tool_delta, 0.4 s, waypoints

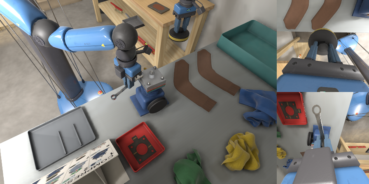R -39 513 399, 0 100 0, -71 0 71, 13. L 214 482 728, 0 100 0, -93 0 -37, 36. Base. Camera 1589, 0 82 57, 100 0 0

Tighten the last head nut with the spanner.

R494502500500500500487 L500500500500500500464
